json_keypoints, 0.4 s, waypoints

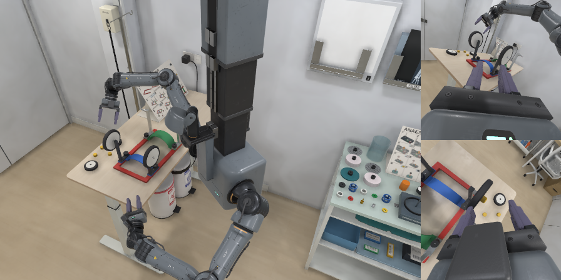R 347 -699 1149, 47 46 -75, 88 -25 40, 77. L 408 -167 1057, -30 -95 10, -93 32 20, 36. Base. Camera 565 805 2228, -39 -65 -66, -86 52 -1
{"right": {"points": [290.8, -754.1, 1239.7, 304.5, -686.5, 1130.1, 390.3, -711.0, 1168.8]}, "left": {"points": [444.0, -52.9, 1044.3, 381.9, -157.8, 1062.5, 433.5, -175.5, 1051.2]}, "base": [0.0, 0.0, 0.000]}

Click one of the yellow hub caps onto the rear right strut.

{"right": {"points": [241.7, -741.6, 1217.3, 281.5, -656.2, 1125.6, 358.7, -721.8, 1160.8]}, "left": {"points": [444.0, -53.0, 1044.1, 382.0, -157.8, 1062.5, 433.6, -175.5, 1051.2]}}
